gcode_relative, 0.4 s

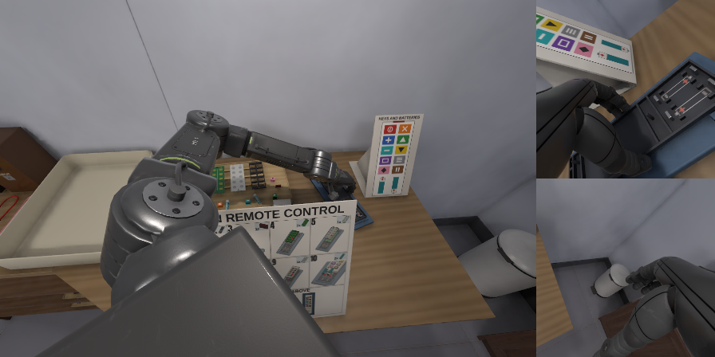R 505 -161 380, 0 0 -100, 100 0 0, 81, tips 13 -10 103, 18 89 104, 3 89 105, -11 90 102, -24 88 86. L 546 252 27, 8 -4 -100, -96 26 -9, 53, tips 13 -6 105, 20 -72 105, 6 -72 105, -8 -35 47, -18 -35 43. Base. Head 53 49. Camera 100 62 600, 39 52 -76, 80 -61 0

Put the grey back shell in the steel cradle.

T2 G91 G1 X-1.5 Y0.1 Z-0.7 A-0.2 B0.8 C0.0 S38.7
